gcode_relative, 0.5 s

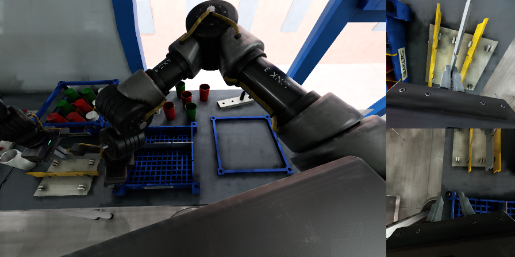R 330 183 990, 1 50 -86, 100 -1 0, 38. L 491 377 934, 1 0 -100, -96 27 -1, 3. Base. Head -17 54. Camera 118 -20 1450, 56 -17 -81, -29 -96 0

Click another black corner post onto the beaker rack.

T1 G91 G1 X55.6 Y-118.5 Z-1.6 A0.0 B-0.3 C-5.4 S37.6
T2 G91 G1 X-39.2 Y-119.4 Z6.6 A0.0 B0.0 C0.0 S0.4
